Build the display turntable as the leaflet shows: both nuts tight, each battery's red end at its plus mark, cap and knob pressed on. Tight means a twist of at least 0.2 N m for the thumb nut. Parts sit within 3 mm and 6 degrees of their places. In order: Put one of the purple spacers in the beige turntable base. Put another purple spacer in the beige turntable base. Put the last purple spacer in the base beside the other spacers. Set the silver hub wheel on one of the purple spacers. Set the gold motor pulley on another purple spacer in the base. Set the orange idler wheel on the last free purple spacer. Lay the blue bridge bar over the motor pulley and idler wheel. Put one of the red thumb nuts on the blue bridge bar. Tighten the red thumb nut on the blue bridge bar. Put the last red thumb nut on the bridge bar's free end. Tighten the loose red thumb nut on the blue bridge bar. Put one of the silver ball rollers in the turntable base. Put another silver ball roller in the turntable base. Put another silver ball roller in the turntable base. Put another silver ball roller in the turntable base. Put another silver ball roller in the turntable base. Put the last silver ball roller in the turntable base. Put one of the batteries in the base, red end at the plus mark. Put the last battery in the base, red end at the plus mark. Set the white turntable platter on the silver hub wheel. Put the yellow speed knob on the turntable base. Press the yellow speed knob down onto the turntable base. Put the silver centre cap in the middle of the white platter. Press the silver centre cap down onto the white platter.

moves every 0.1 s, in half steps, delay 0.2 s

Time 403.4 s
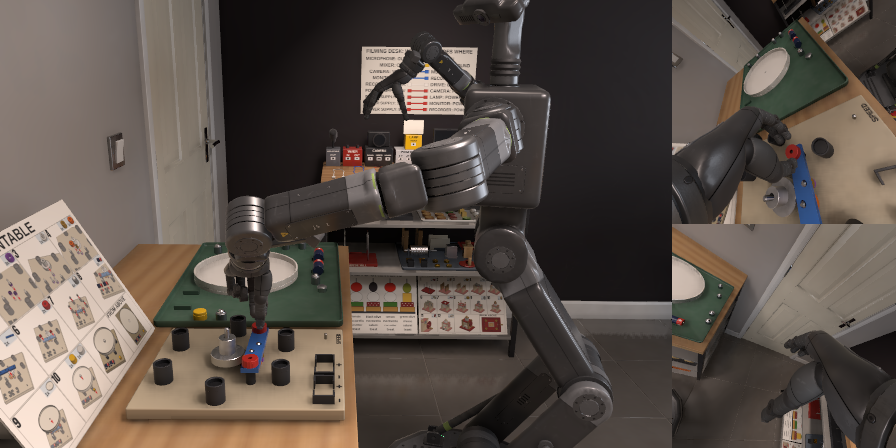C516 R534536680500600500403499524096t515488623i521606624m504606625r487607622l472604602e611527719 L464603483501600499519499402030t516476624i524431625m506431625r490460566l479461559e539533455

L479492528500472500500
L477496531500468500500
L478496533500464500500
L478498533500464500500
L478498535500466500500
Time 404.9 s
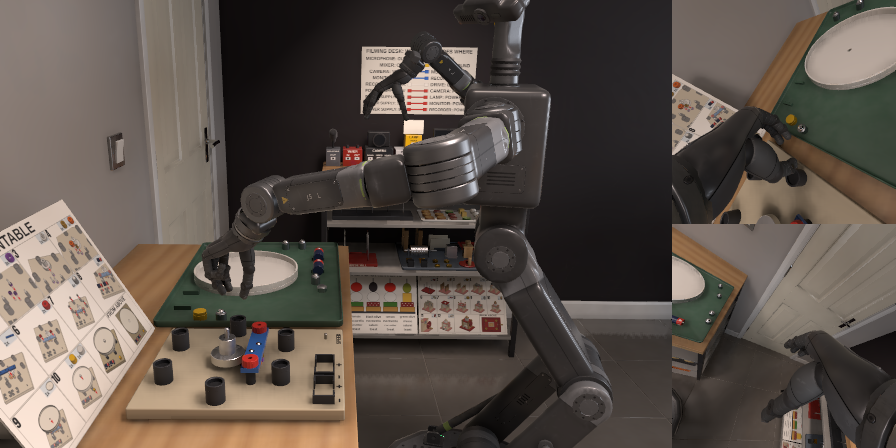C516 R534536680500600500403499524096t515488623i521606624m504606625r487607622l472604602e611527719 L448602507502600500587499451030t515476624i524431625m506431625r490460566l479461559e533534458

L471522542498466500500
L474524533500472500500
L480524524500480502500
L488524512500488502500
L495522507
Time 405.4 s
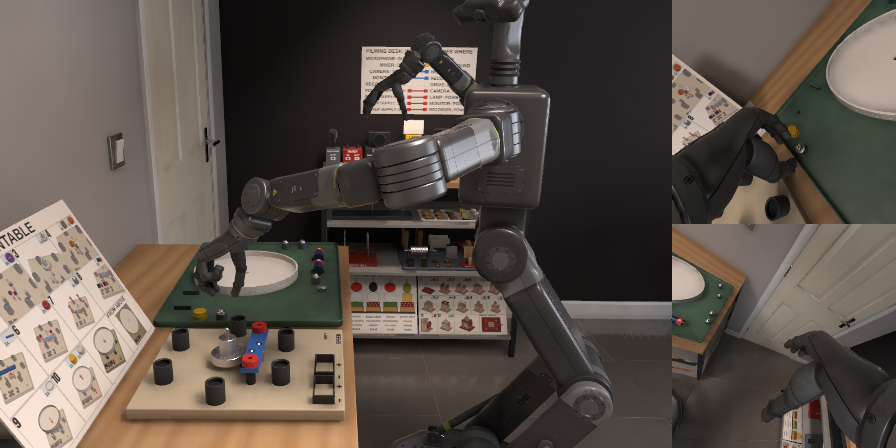C516 R534536680500600500403499524096t515488623i521606624m504606625r487607622l472604602e611527719 L442607517502600500597498477030t515476624i524431625m506431625r490460566l479461559e523536464

L498518502500498500500
L500512500
L500506498
hold
hold
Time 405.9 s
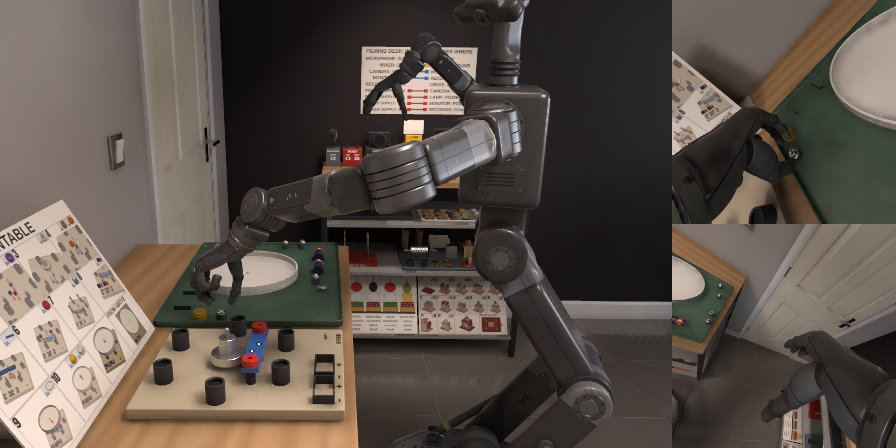C516 R534536680500600500403499524096t515488623i521606624m504606625r487607622l472604602e611527719 L440612519501600500598499480030t515476624i524431625m506431625r490460566l479461559e521538466

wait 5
L502502498
L502506498
L499512496
L500514498
L500514498
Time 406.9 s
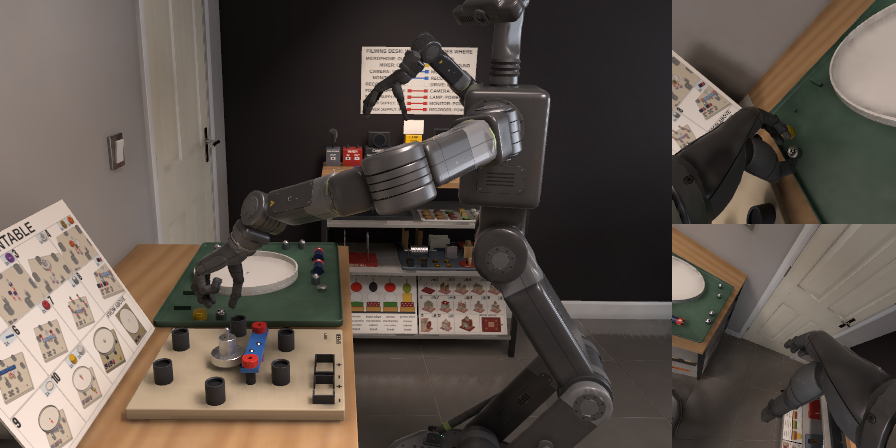C516 R534536680500600500403499524096t515488623i521606624m504606625r487607622l472604602e611527719 L441614518501600500598499480030t515476624i524431625m506431625r490460566l479461559e521538466

L500514500
L500514500
L502514500
L502512500
L500508502
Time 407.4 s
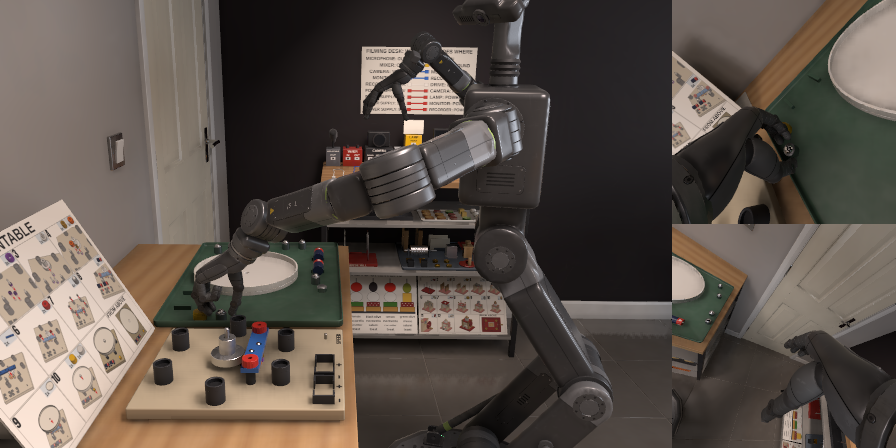C516 R534536680500600500403499524096t515488623i521606624m504606625r487607622l472604602e611527719 L441618518501600500598499480030t515476624i524431625m506431625r490460566l479461559e521540466

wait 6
Lm500499500
hold
Lt500497500i500503500m500504500
Lt500496500i500504500
Li500505500m500505500
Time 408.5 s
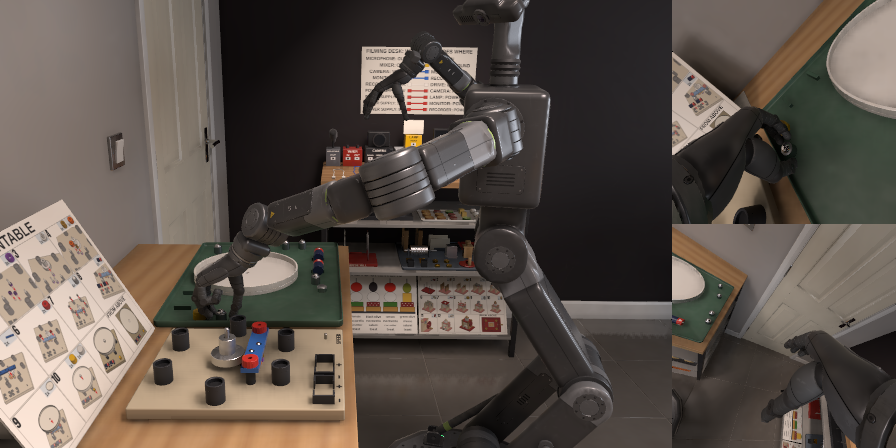C516 R534536680500600500403499524096t515488623i521606624m504606625r487607622l472604602e611527719 L441619518501600500598499480030t515476624i524431625m506431625r490460566l479461559e520540467

L500500500t499496500i500505500m500505500
Li500505500m500505500
Lt500497500i500505500m500505500
Lt500501500i500505500m500501500
L500498500t501495499i499502499m500502499
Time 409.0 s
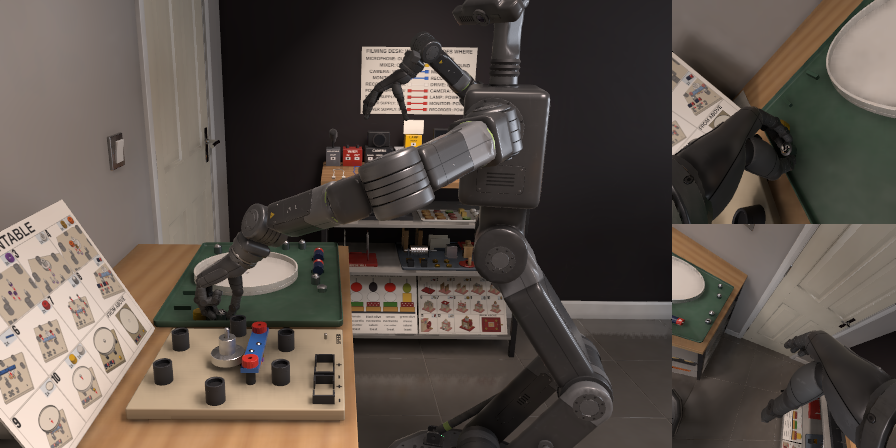C516 R534536680500600500403499524096t515488623i521606624m504606625r487607622l472604602e611527719 L441619518501600500598499480017t515471624i524438625m506438625r490460566l479461559e520540467

Lt501489497i499503498m500504498r500500498l500500498
Lt501486496i499503498m500505498r500500497l501500497
Lt501489497m500504498r500500497
Li499506499m499505498r500500497l501499497
Lm499506498r500500497
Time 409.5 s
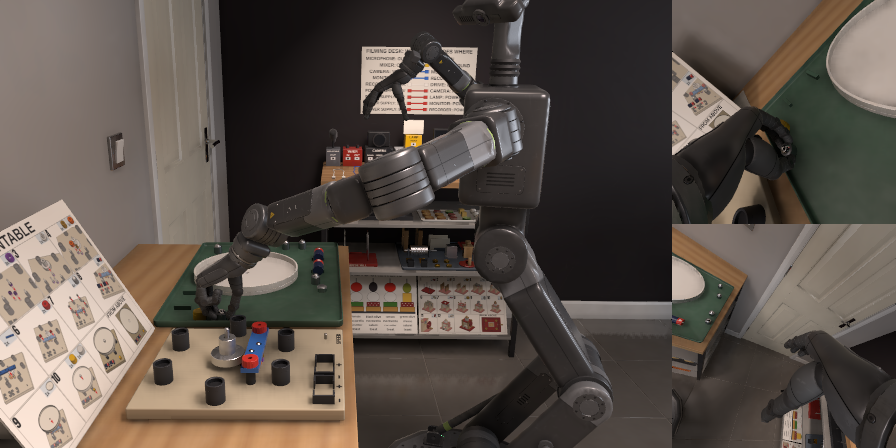C516 R534536680500600500403499524096t515488623i521606624m504606625r487607622l472604602e611527719 L441619518501600500598499480015t515469624i524439625m507439625r490460563l479461557e520540467

Lt501489497r500500497l500500498
Li499506498r500500497l500500498
Ll500500498
Lt501488497r500499498l500499498
Li499506498r500499498
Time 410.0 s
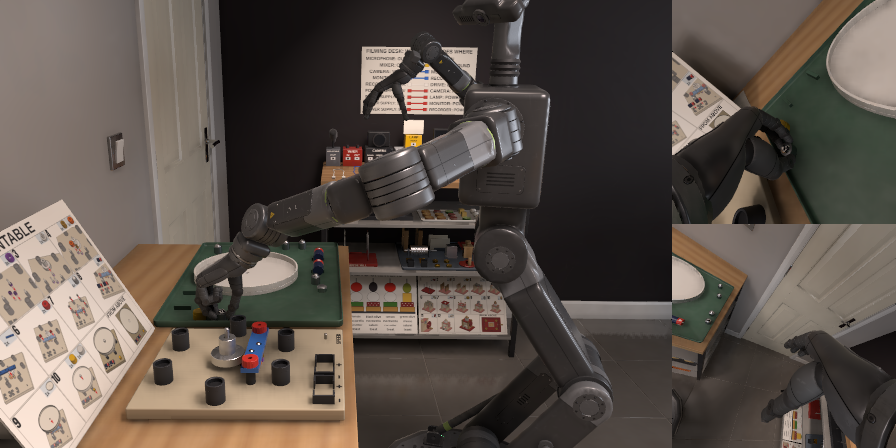C516 R534536680500600500403499524096t515488623i521606624m504606625r487607622l472604602e611527719 L441619518501600500598499480014t515469624i524439626m506440625r490460559l479460553e520540467

Li499507498
Lt501487496m500506497r499499499l500499499
L500494500
L502488500r499499499
L502474500t501486496i498508497r500498499
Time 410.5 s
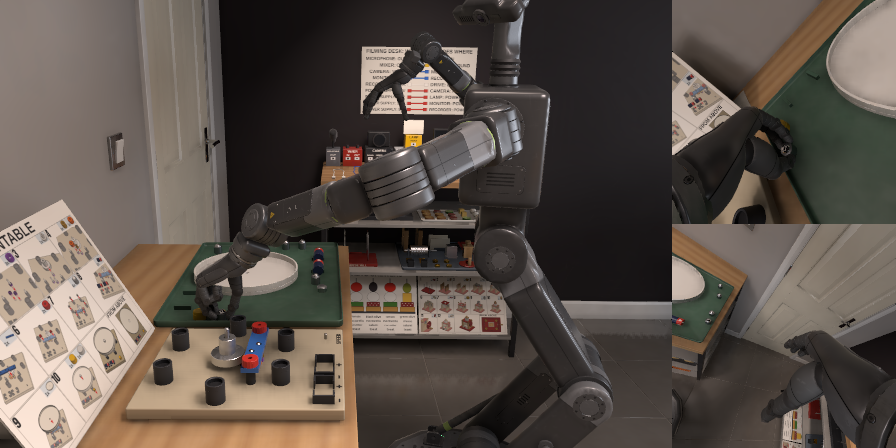C516 R534536680500600500403499524096t515488623i521606624m504606625r487607622l472604602e611527719 L441619518501600500598499480014t515469624i524439626m506440625r490459557l479458551e520540467

L500464498
L499452484
L504446469500498500500
L507440450
L508436435500496498500
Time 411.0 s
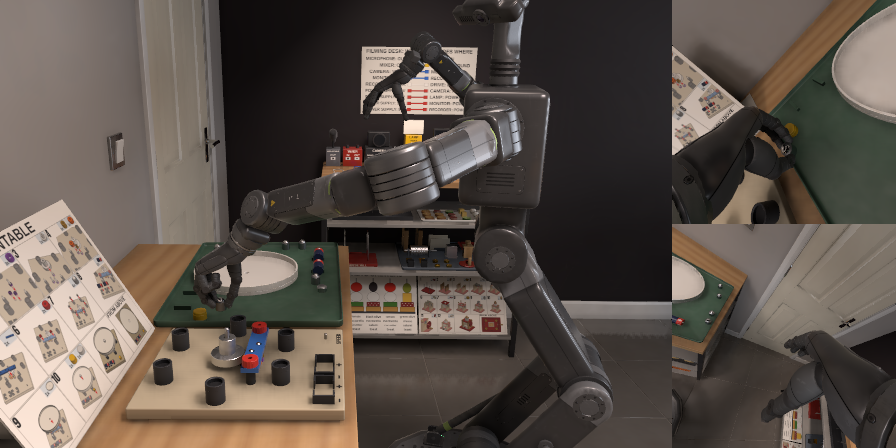C516 R534536680500600500403499524096t515488623i521606624m504606625r487607622l472604602e611527719 L441609515501600500598499481014t515469624i524440625m506440625r490457556l479458551e524537463

L510440421500496498500
L512450412500496500500
L515464404500494500500
L518476401
L518484399500496500500
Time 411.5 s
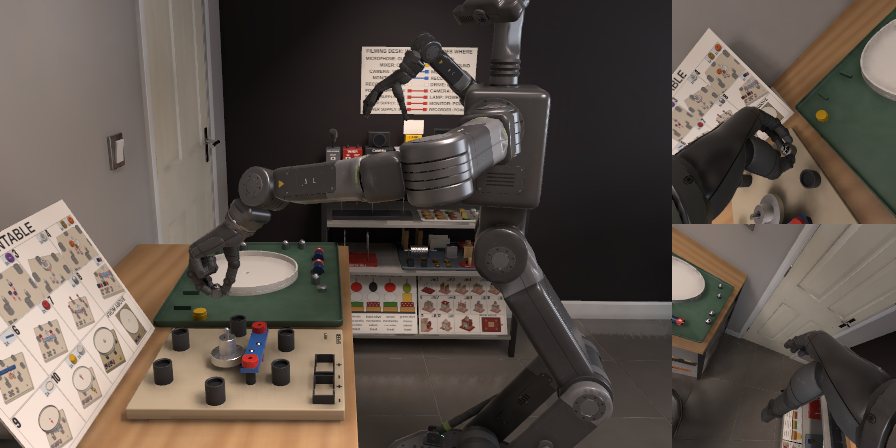C516 R534536680500600500403499524096t515488623i521606624m504606625r487607622l472604602e611527719 L444596494501600500599499485014t515469624i524440625m506440625r490457556l479458551e536532456

L520488399500494500500
L520490399500494500500
L517492397500494500500
L516500401500494500500
L517512405
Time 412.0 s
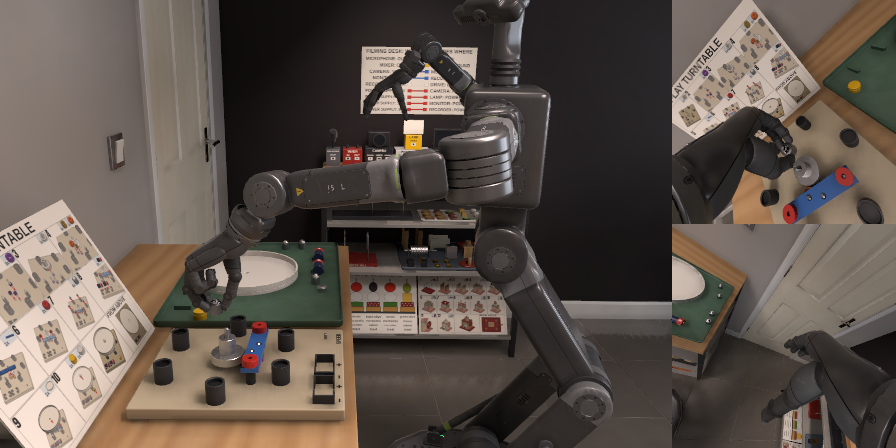C516 R534536680499600500403499524096t515488623i521606624m504606625r487607622l472604602e611527719 L449593467501600501599499489014t515469624i524440625m506440625r490457556l479458551e548530451

L518522411498496498500
L519526415498494500500
L515528436
L508528458500496500500t500486496
L502526479
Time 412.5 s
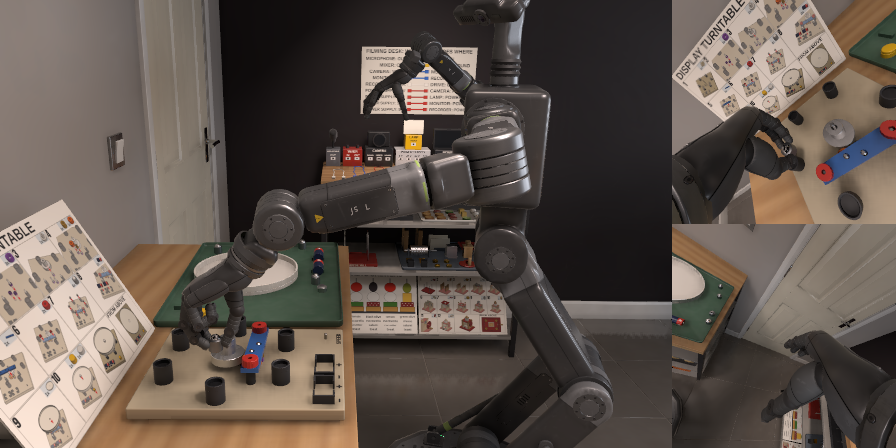C516 R534536680499600501403499524096t515488623i521606624m504606625r487607622l472604602e611527719 L454599445501600501600499493014t515469624i524440625m506440625r490457556l479458551e551530450

L499522492
L498518500
L498512502
L498506502
L498500500
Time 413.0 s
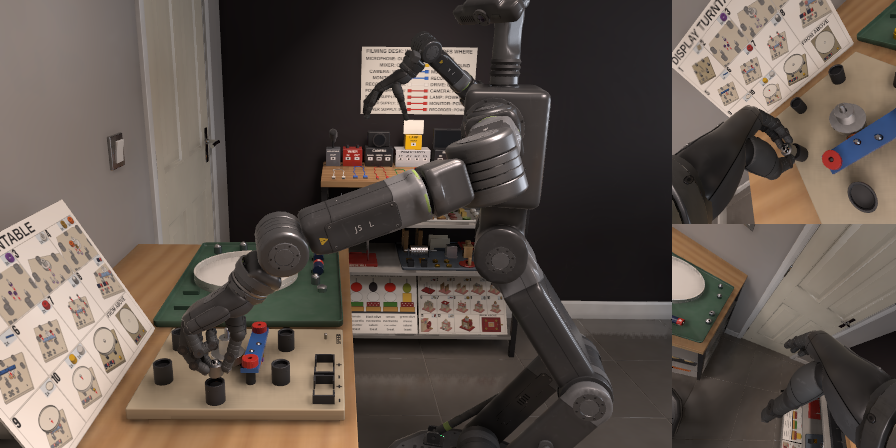C516 R534536680499600501403499524096t515488623i521606624m504606625r487607622l472604602e611527719 L454604442501600501600499494014t514469624i524440625m506440625r490457556l479458551e549531450

hold
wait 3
L499498504
L499496504
L499496504
hold
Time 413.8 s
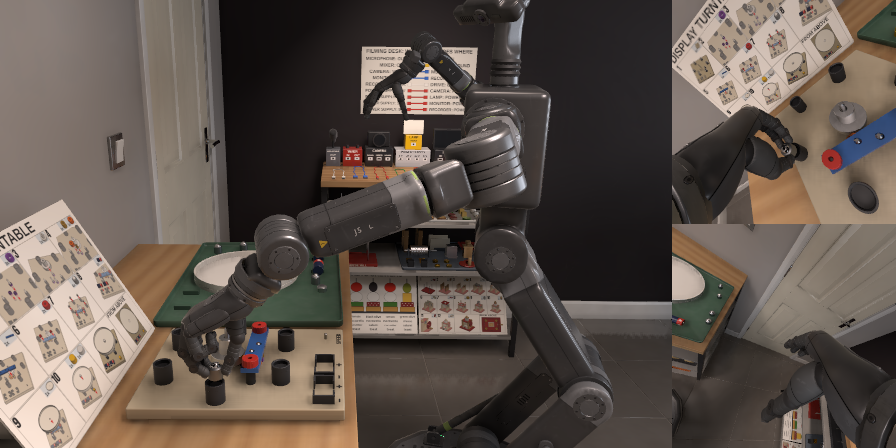C516 R534536680499600501403499524096t515488623i521606624m504606625r487607622l472604602e611527719 L454605442501600501600499494014t514469624i524440625m506440625r490457556l479458551e549531451

L498498502
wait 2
L498500502t502486496m500505498
L496500503
L496502501
L496504501
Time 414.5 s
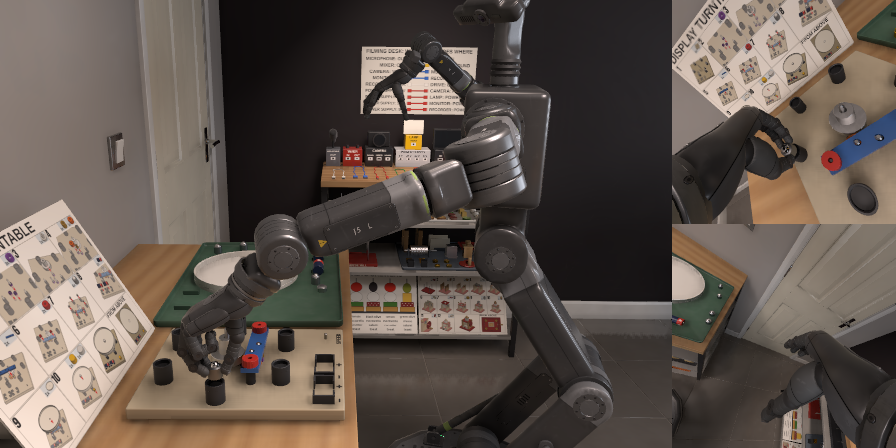C516 R534536680499600501403499524096t515488623i521606624m504606625r487607622l472604602e611527719 L453605442501600501600499495014t514469624i524440625m506440625r490457556l479458551e549531451

L498506500
L498506500
L498506500
L500506502
L500506502
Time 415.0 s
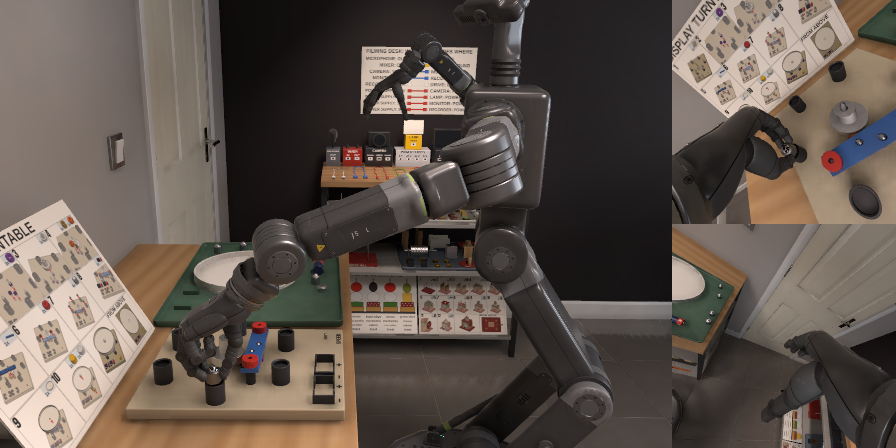C516 R534536680499600501403499524096t515488623i521606624m504606625r487607622l472604602e611527719 L453607441501600501600499494014t514469624i524440625m506440625r490457556l479458551e548531451

Lt502487496i499508498m500506498
L498502500
hold
hold
hold
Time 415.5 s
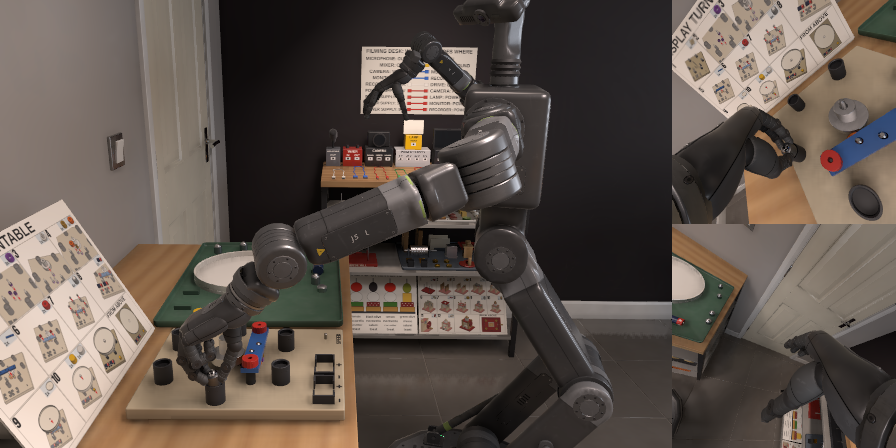C516 R534536680499600501403499524096t515488623i521606624m504606625r487607622l472604602e611527719 L453608441501600501600499494009t514466623i524442625m506441625r490457556l479458551e547532451

L498500502
hold
L498502502
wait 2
Lt502492498i499505498m500504498
Lt500498500i500501500m500501500
L498500502t500501500i500499500m500499500
Lt500501500i500498500m500498500
Lt500501499i500497500m500497500
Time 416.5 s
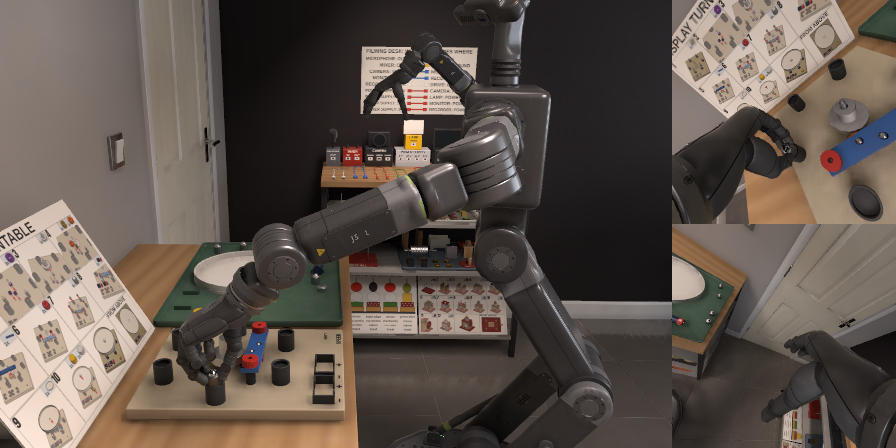C516 R534536680499600500403499524096t515488623i521606624m504606625r487607622l472604602e611527719 L453608441501600501600499495010t514467624i524443625m506442625r490457556l479458551e547532451

Lt500502499i500497500m500497500
Lt501507500i500492500m500490501r500501502l500501502
Lt501508501i500492500m500488501r500501505l500501504
Li500494500r500501505l500502505
Lt501501501m500498500r500501505l500502505
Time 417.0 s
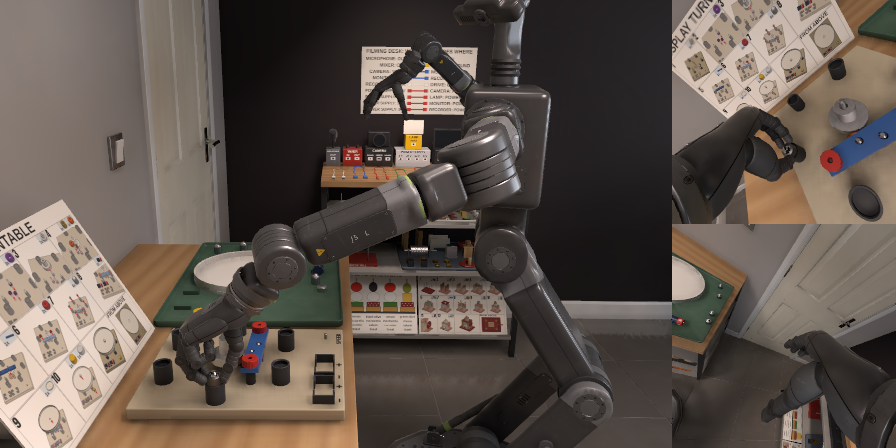C516 R534536680499600501403499524096t515488623i521606624m504606625r487607622l472604602e611527719 L453608441501600501600499494023t514472623i524435625m506434625r490457557l479459552e547532451

Lt501500500i500499500m500501500r500501505l500501504
Lm500502500r500501504l500500503
Lr500501503
hold
hold
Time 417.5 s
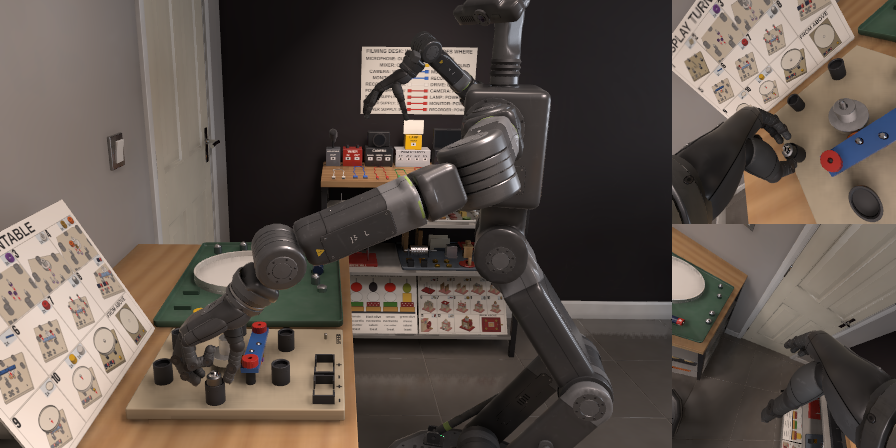C516 R534536680499600501403499524096t515488623i521606624m504606625r487607622l472604602e611527719 L453608441501600501600499494030t515476624i524431625m506430625r490459565l479461559e547532451

hold
hold
hold
L500496500
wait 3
L499494504
L499488504
L498478502
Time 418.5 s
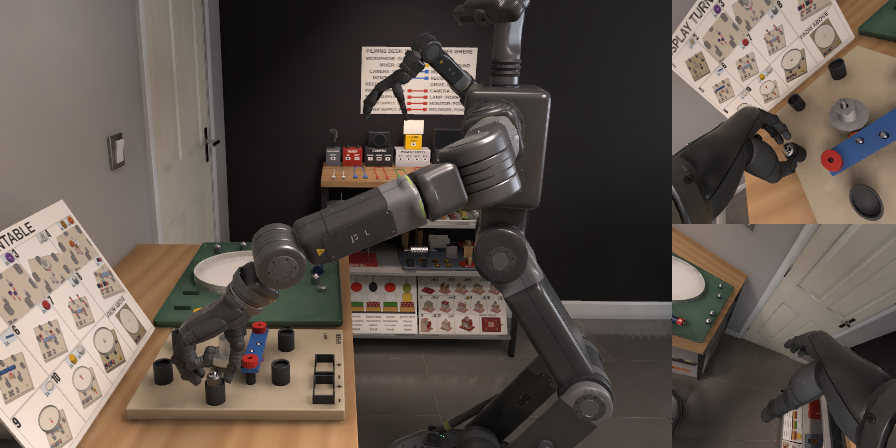C516 R534536680499600501403499524096t515488623i521606624m504606625r487607622l472604602e611527719 L453608441501600501600499495030t515476624i524431625m506431625r490460566l479461559e547532451

L499470504500502500500
L505462517500504500500
L512460534500506500500
L521462559500510500500
L527468580500512500500
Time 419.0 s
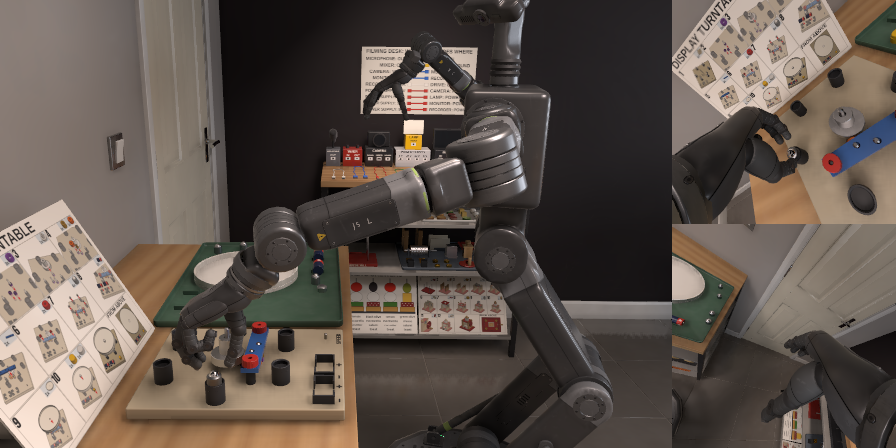C516 R534536680500600501403499524096t515488623i521606624m504606625r487607622l472604602e611527719 L454600445501600501600499492030t515476624i524431625m506431625r490460566l479461559e551530450

L529476590500512500500
L530484594500512498500
L526492597500512498500
L522496598500512500500
L520500598502510500500
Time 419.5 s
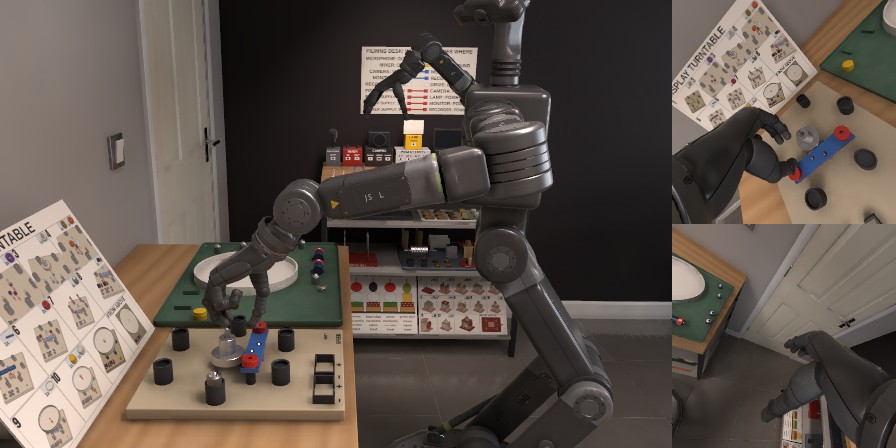C516 R534536680499600501403499524096t515488623i521606624m504606625r487607622l472604602e611527719 L461595467501600500598499482030t515476624i524431625m506431625r490460566l479461559e558527448

L524502597502510500500
L525502599502510498500
L521502602500510500500
L519506600500510500500
L523510600500508500500
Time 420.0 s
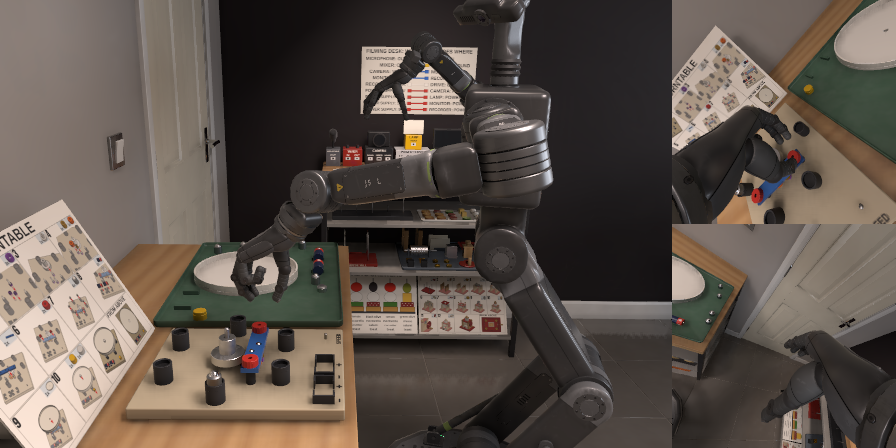C516 R534536680499600501403499524096t515488623i521606624m504606625r487607622l472604602e611527719 L468595492501600500596499473030t515476624i524431625m506431625r490460566l479461559e557527449

L524512597500508498500
L526512597500508500500
L525514599502508500500
L521516602502508500500
L519516602500508500500e432522527
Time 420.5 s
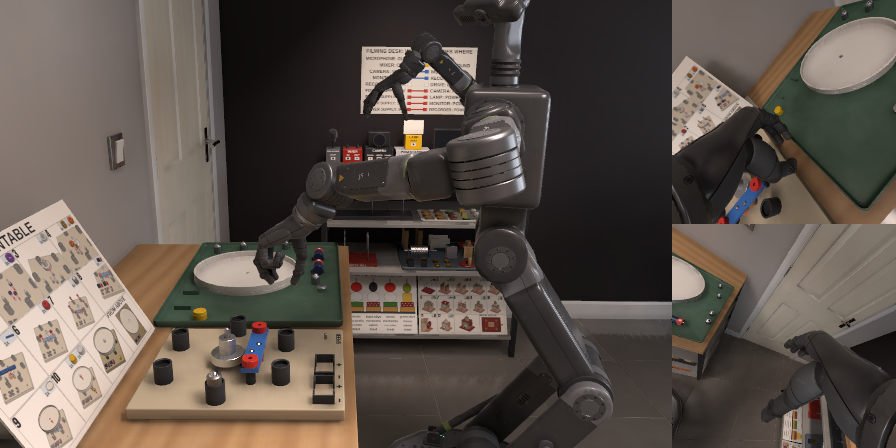C516 R534536680499600500403499524096t515488623i521606624m504606625r487607622l472604602e611527719 L474598517501600500594499466030t515476624i524431625m506431625r490460566l479461559e547531451

L521514602500508500500
L523510600500508500500
L529514600500510498500
L527514599500508500500e424530553
L522516594500508500500
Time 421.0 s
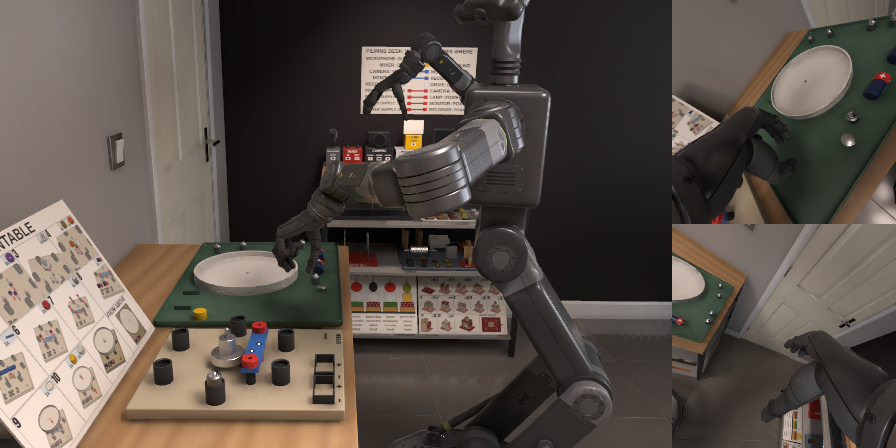C516 R534536680500600500403499524096t515488623i521606624m504606625r487607622l472604602e611527719 L480602544501600500591499459030t515476624i524431625m506431625r490460566l479461559e529539461

L521516590500508500500
L519516582500508500500
L516520562
L510522541500504500500
L506524519
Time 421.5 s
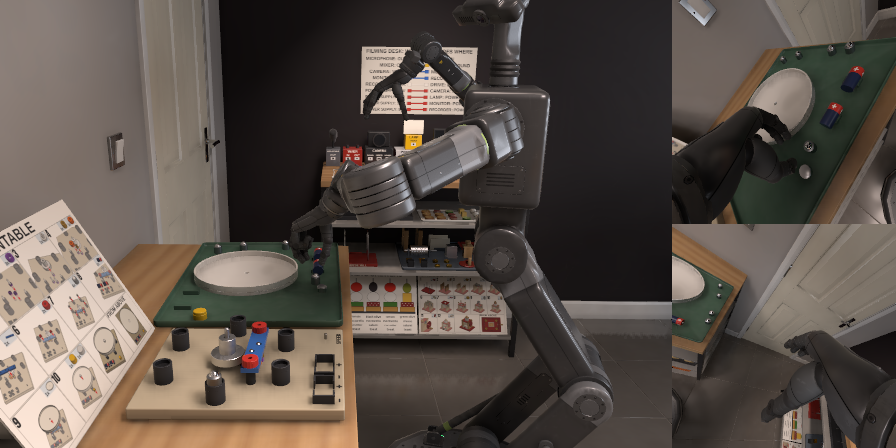C516 R534536681499600500403499524096t515488623i521606624m504606625r487607622l472604602e611528719 L486607566501600500588499453030t515476624i524431625m506431625r490460566l479461559e513547476

L501522506
L500518500
L500512500
hold
hold
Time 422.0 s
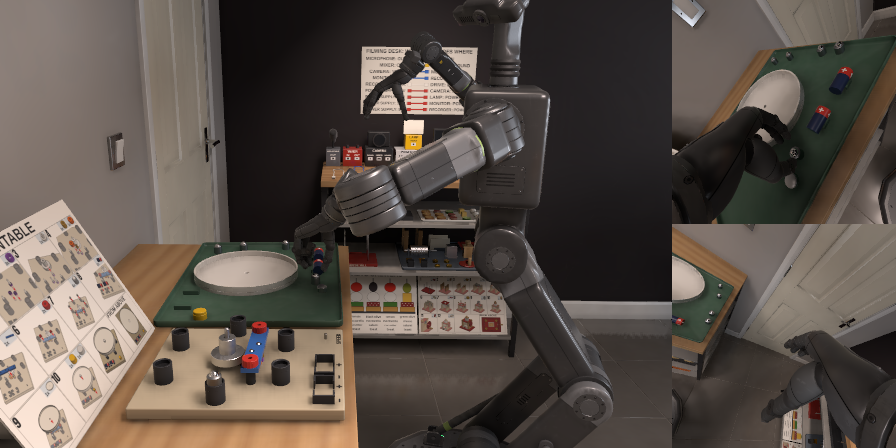C516 R534536680499600500403499524096t515488623i521606624m504606625r487607622l472604602e611528719 L486612569501600499588499452030t515476624i524431625m506431625r490460566l479461559e511551479

hold
hold
hold
L499500496
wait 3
L498500498
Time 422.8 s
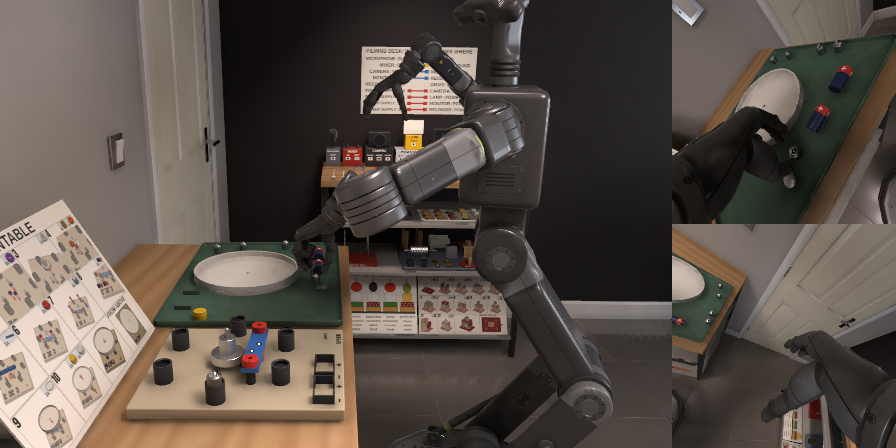C516 R534536680499600500403499524096t515488623i521606624m504606625r487607622l472604602e611528719 L486613568501600500588499452030t515476624i524431625m506431625r490460566l479461559e512551478

L498504498
L500508498
L502512498
L500514498
L498516500e499502504
L498516500
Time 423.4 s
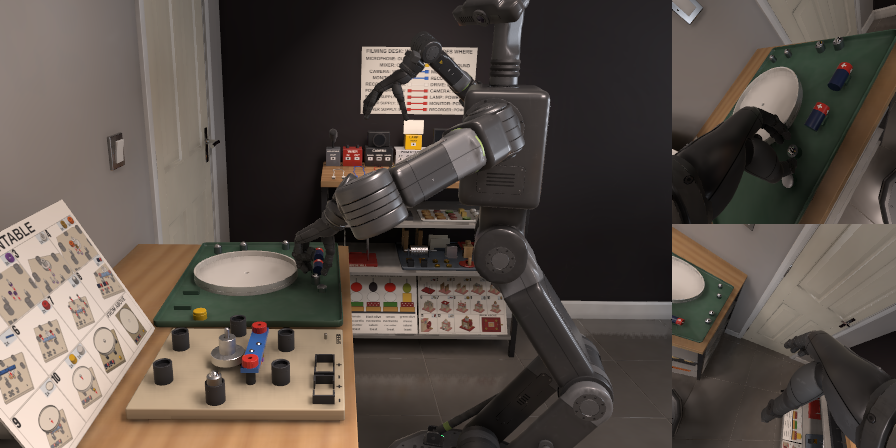C516 R534536680499600500403499524096t515488623i521606624m504606625r487607622l472604602e611528719 L486615568501600500588499452030t515476624i524431625m506431625r490460566l479461559e512552478

L500514500
L502512500
L500506500
hold
hold
